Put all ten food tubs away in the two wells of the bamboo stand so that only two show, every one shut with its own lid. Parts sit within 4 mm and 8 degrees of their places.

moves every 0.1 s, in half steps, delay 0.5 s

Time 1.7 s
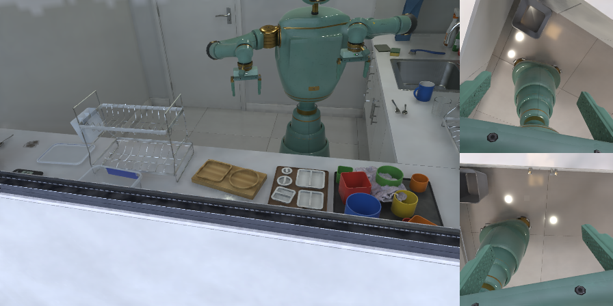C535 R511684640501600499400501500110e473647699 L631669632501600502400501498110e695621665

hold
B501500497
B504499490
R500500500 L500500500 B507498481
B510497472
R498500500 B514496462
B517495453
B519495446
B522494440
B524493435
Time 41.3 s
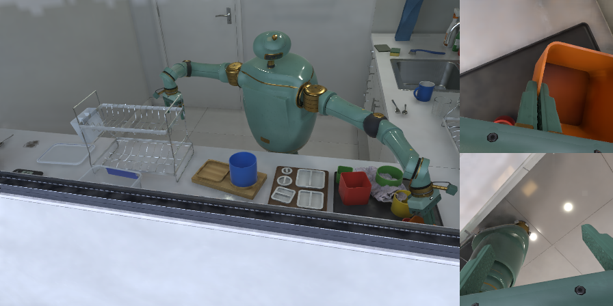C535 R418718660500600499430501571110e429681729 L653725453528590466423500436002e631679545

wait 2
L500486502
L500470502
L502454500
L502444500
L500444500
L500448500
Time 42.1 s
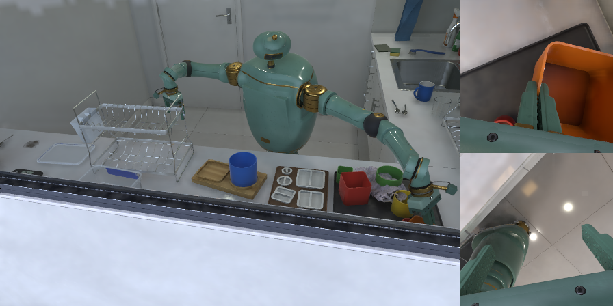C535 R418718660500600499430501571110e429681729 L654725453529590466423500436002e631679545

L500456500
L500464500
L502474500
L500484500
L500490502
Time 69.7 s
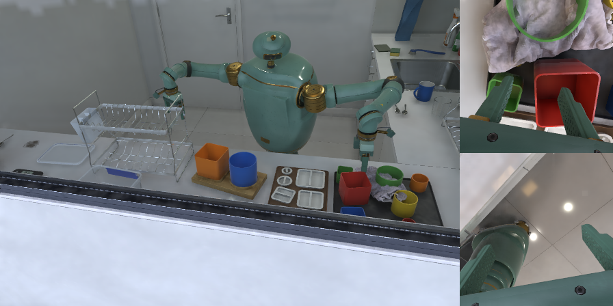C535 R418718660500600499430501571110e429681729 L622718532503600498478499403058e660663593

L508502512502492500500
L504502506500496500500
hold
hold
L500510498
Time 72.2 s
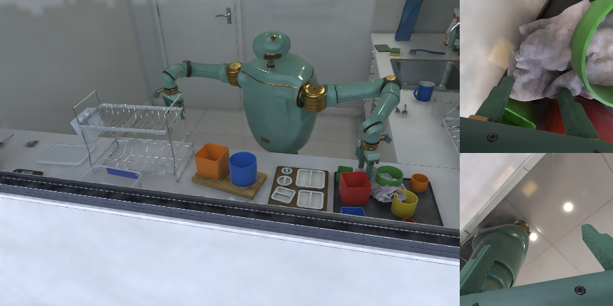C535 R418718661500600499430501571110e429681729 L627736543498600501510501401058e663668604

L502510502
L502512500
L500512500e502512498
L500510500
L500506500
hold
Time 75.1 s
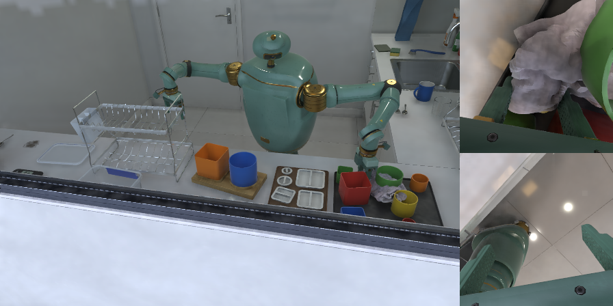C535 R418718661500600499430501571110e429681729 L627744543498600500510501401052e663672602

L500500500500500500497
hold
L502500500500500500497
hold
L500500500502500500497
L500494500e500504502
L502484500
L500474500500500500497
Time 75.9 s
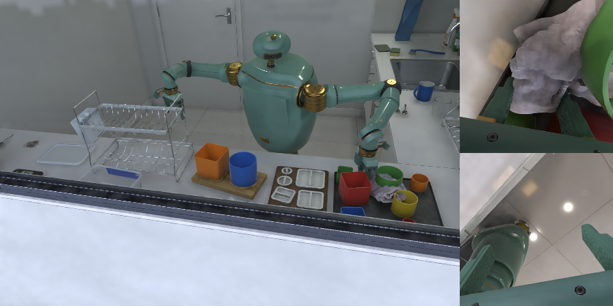C535 R418718661500600499430501571110e429681729 L627743543499600500510500401049e663672602

L500468502
L500470502
L500472502
L500476500e502496506
L500480500e502500504
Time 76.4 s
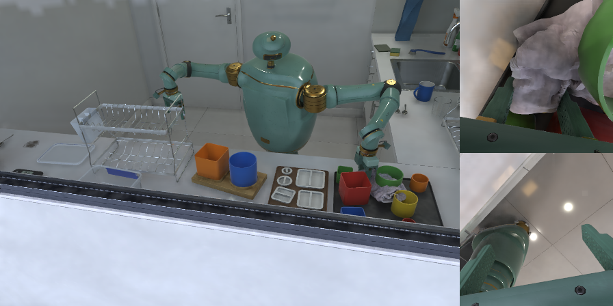C535 R418718660500600499430501571110e429682729 L627742542499600501510501401049e663672603

L500486500e500496502
L502492502500500500500e500496502
Le500498502
hold
hold
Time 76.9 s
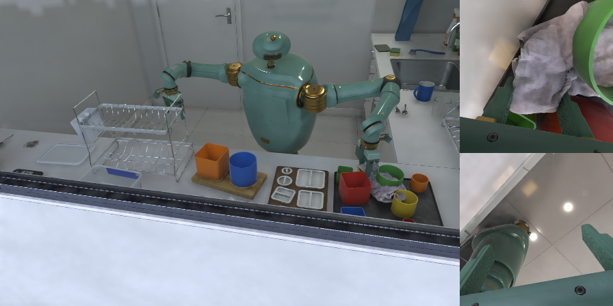C535 R418718661500600499430501571110e429681729 L627734543498600501510501401049e663668604

hold
L500506500
L500514500
L500522498
L500528498
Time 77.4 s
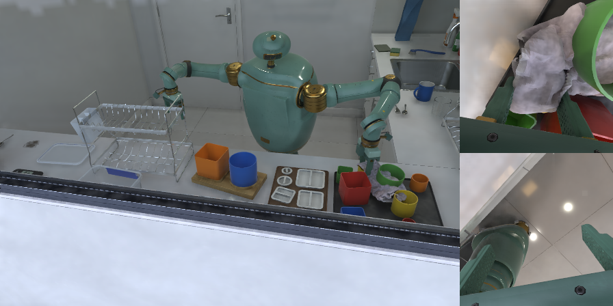C535 R418718660500600499430501571110e429681729 L627732543498600501510501401049e663667604

L502530500
L502528500e502520498
L500524500498500500500
L500520500
L500512500
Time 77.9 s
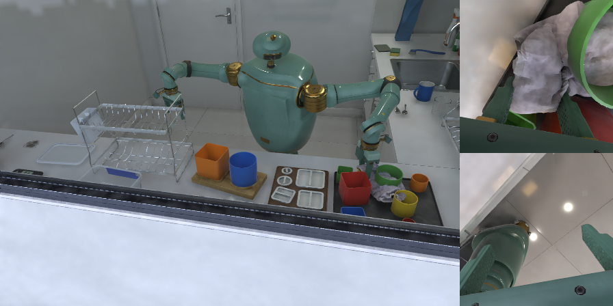C535 R418718661500600499430501571110e429681729 L627736542498600501510501401049e663668603

L500506500
L500502500
hold
hold
L500500500500500500515
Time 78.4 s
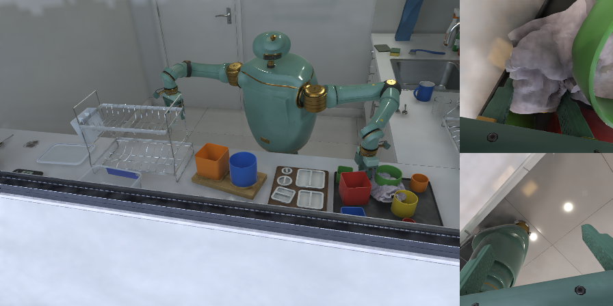C535 R418718661500600499430501571110e429681729 L627743542498600500510501401049e663672603

hold
hold
hold
hold
hold
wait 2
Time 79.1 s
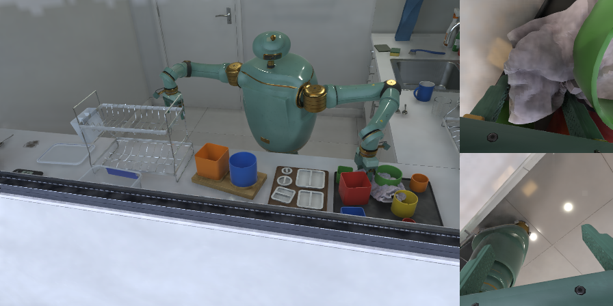C535 R418718661500600499430501571110e429681729 L627744542498600500510500401064e663672602

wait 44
L500488500
L500474500
L500462502e500486504
L500452500e498482504
L500446500e496476504
L500448500e496474506
L500448502e496474506
L502452504502500500500e496476504
L502460502
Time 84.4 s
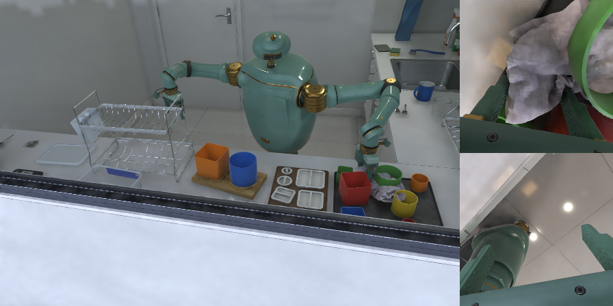C535 R418718661500600499430501571110e429681729 L627739542499600500510500401064e663670603

L500468500
L500478500
L502486500
hold
L500498500
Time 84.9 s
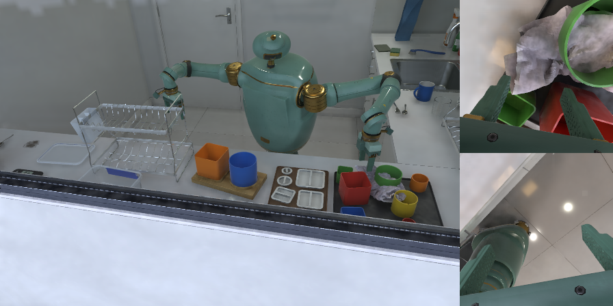C535 R418718661500600499430501571110e429681729 L627724543499600500510500401064e662663605

hold
hold
hold
L504498496500508502540
L508496492500516502540
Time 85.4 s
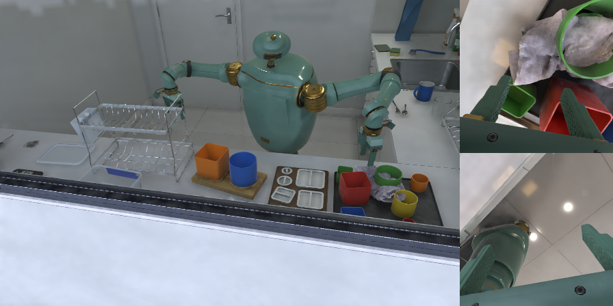C535 R418718661500600499430501571110e429681729 L627719543499600501510501401064e661660605

L512494488502524502537e504518490
L514492484502532504500
L516492480502534504500
L516492480502534502500
L518490482502534502500e500516484
L518490482502534504500e502520484
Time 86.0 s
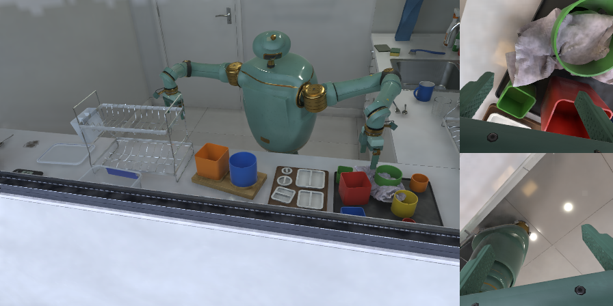C535 R418718661500600499430501571110e429681729 L628718541498600501502501400110e662660605

L518492480502534504500e500516482
L518492480502534504500e500512480
L514492482502534504500e498510480
L516492482502532502500e498508480
L516492482502534502500e498510480
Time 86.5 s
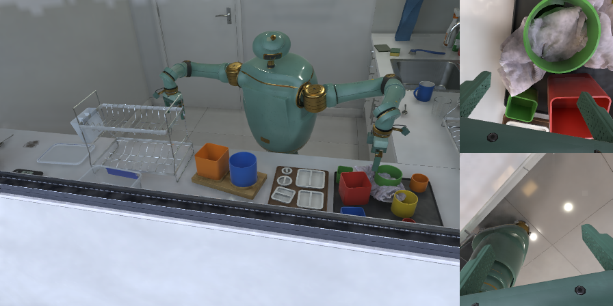C535 R418718661500600499430501571110e429681729 L633716536495600505470503405110e662665601

L518492482502534504500
L518492482502534504500
L518492482500534502500
L516492482500532502500
L516492484502530502500
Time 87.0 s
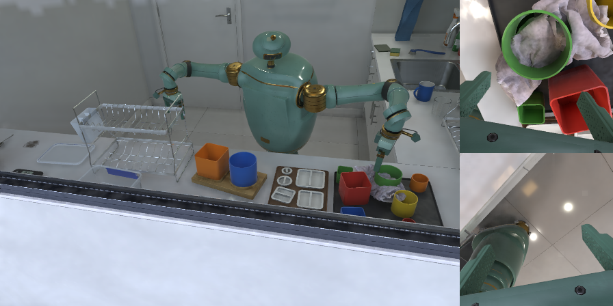C535 R418718661500600499430501571110e429681729 L638714530493599509440503420110e662668595

L514494486502524502500
L510496490500520502500
L506496494500514502500
L506496496500508500500
L504498498500504500500
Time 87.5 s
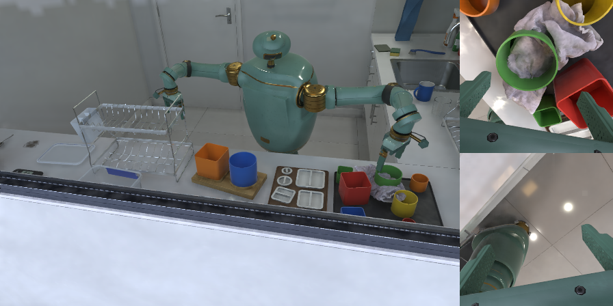C535 R418718661500600499430501571110e429681729 L642712525493599512418502443110e661670589

hold
L500500500
hold
hold
L502516508496500496497
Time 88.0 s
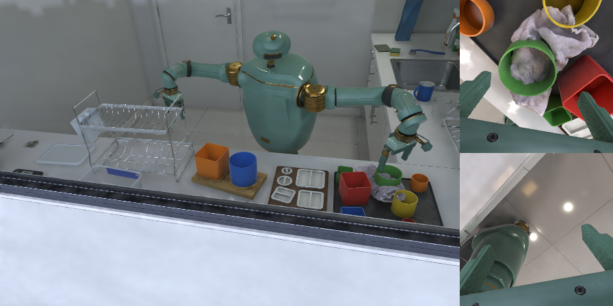C535 R418718661500600499430501571110e429681729 L644711523494599514410501456110e660670586

L504534514490500494500
L504540518486500494500
L502540518486500494497
L500532514490500496500
L500520508494500498497
L500508504496500498500
L500502502498500500497
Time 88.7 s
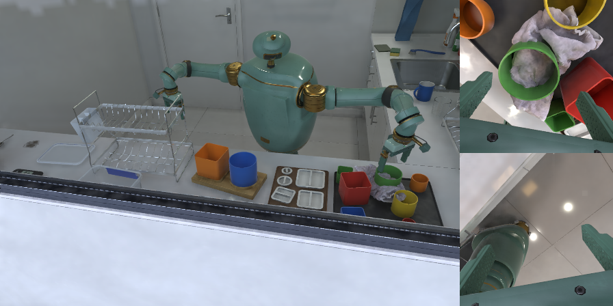C535 R418718660500600499430501571110e429681729 L645715524496599511410501456107e661673589

L500500500500500500500
L500500500500500500497
hold
L502502502500500500497
L502512502
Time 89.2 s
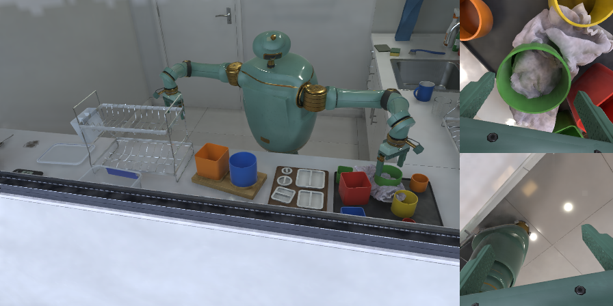C535 R418718661500600499430501571110e429681729 L645722527500600502410501456101e663679596

L502522500500500500497e500520502
L502532500e500526502
L502538502500500500497e500524506
L504550502e498526506
L504558502504500500497e498530508
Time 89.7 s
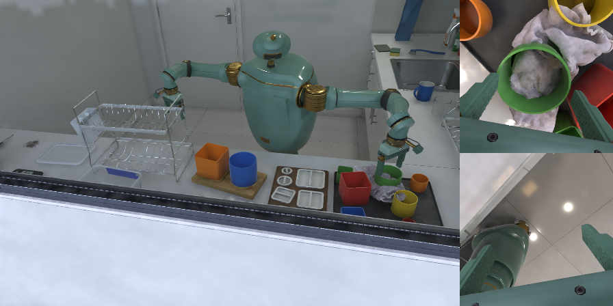C535 R418718661500600499430501571110e429681729 L645722527500600502410501456092e663680596

L504506494502500500500
L504506494502500502503
L502508496498500500503
hold
L500506500500500502500
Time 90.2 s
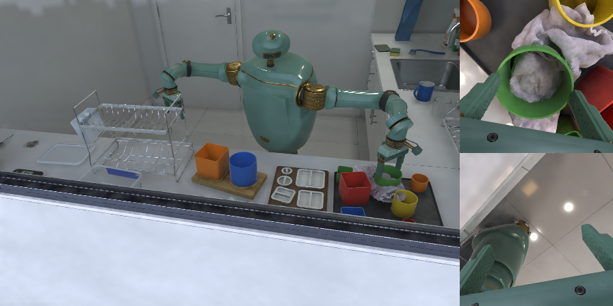C535 R417719662501600498430502571110e429681729 L645725527501600500410501456089e663683596

L502504500
L502502500
L500500500
hold
L500504500
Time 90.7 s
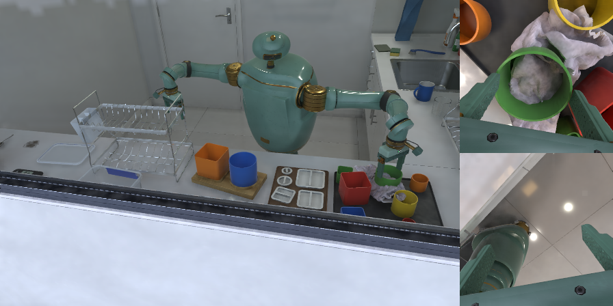C535 R418718661500600499430501571110e429681729 L645725526502600500410502456089e663682596

L500510500
L500516500
L500522500e500520502
L500524500
L502526500
hold
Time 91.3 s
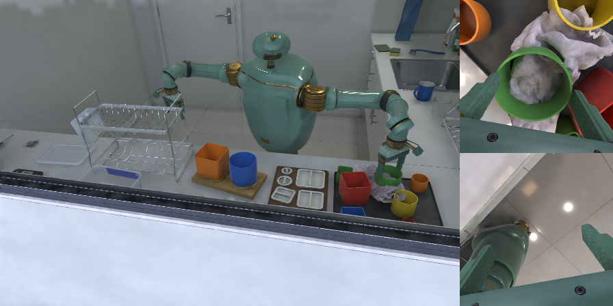C535 R418718661500600499430501571110e429681729 L645725526501600500410501456090e663681596

hold
hold
L500524500498498508493
hold
hold
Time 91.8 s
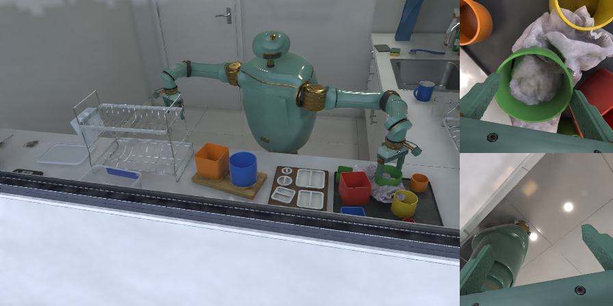C535 R417718661500600499430501571110e429681729 L646725526504600501410504456090e663682595

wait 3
L502508498498500510514
L502494498
L500482498498498510489
L498474500
L498482502e500500500
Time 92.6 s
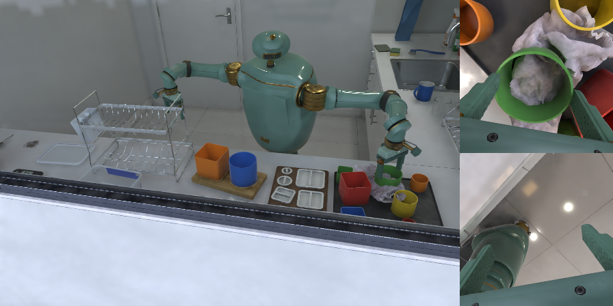C535 R417718661500600499430501571110e429681729 L646725526505600501410505456089e663682595

hold
hold
hold
hold
hold
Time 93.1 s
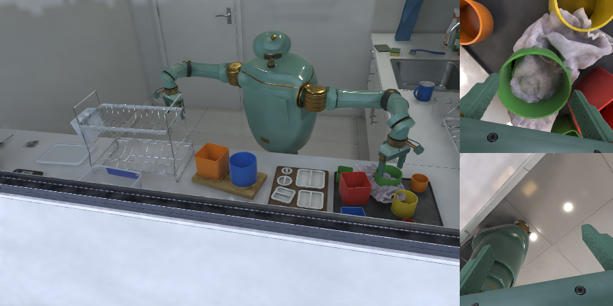C535 R418718661500600499430501571110e429681729 L646722526501600501410501456089e663680596

hold
hold
L500500500
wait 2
L500500500500500500460
L500500500500500500460
L502500500500500500460
L502500500500500500485
L500500502
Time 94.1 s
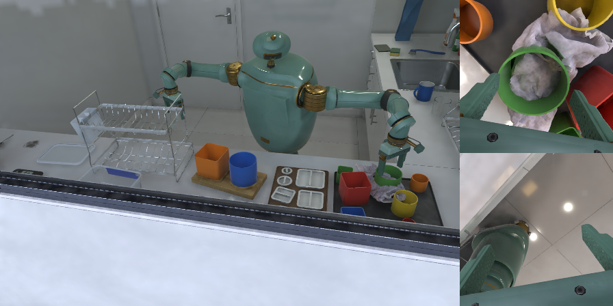C535 R418718661500600499430501571110e429681729 L646721526500600500410500456089e663680596

hold
hold
hold
L502510500
L502522502
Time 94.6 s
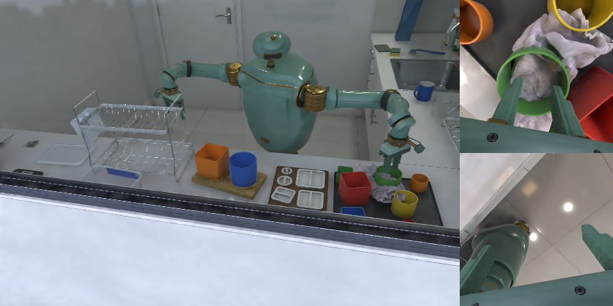C535 R418718661500600499430501571110e429681729 L646722526500600500410500456036e663680596

L500532502
L500538504502500500500
L500534504e500524504
L500528504
L500520502
L500512502
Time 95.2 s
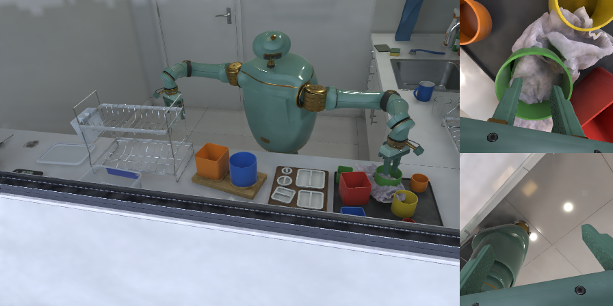C535 R418718661500600499430501571110e429681729 L646725526500600500410500456036e663682596

L500504500
hold
hold
L500504500
L500510500
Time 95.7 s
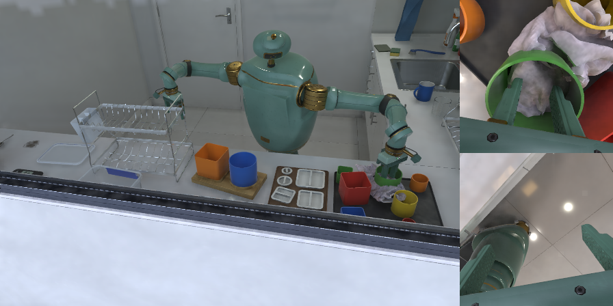C535 R418718661500600499430501571110e430681729 L646733527500600501410501456036e663686597

L500514500
L500514500
L500510502
L500506502
hold
hold
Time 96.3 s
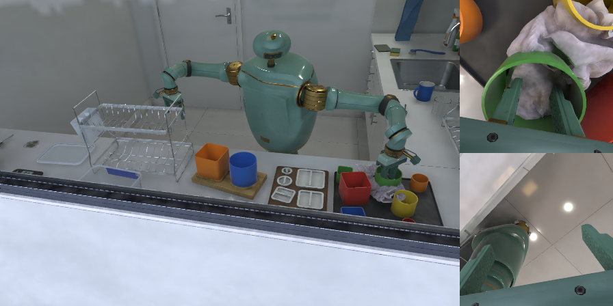C535 R418718661500600499430501571110e430681729 L645735527500600501410501456036e663687597

L500500500
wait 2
L500506500
L500512500e498512500
L500514502e498514500
L500514502e498510500
L502512502e498506498
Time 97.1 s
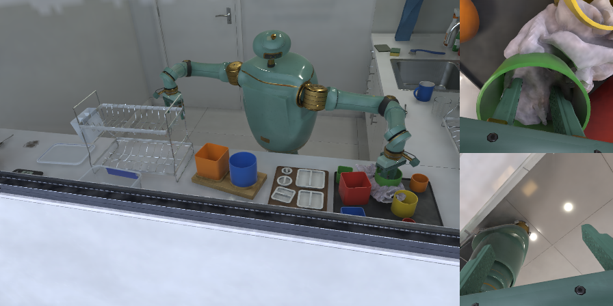C535 R418718661500600499430501571110e430681729 L645737527500600501410501456036e662688597

L502508502
hold
L502504502
hold
hold
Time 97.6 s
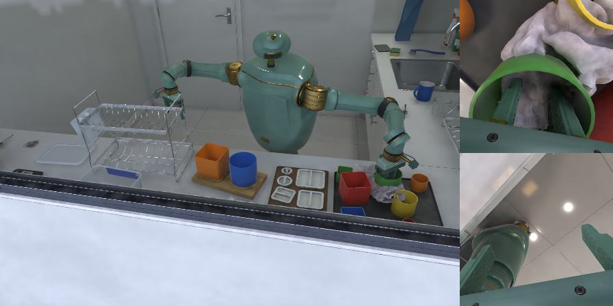C535 R418718661500600499430501571110e429681729 L645740527500600501410501456036e662691597

hold
L502502502500502498490
L502502502500502498490
L502502500502500500490
L502502500502500500490
L502502500500500500492
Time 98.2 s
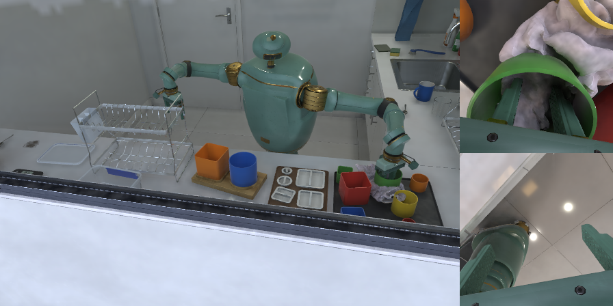C535 R418718661500600499430501571110e429681729 L645740527500600501410500455036e662691598

L500502500500500500492
L500502500500500500495
hold
hold
hold
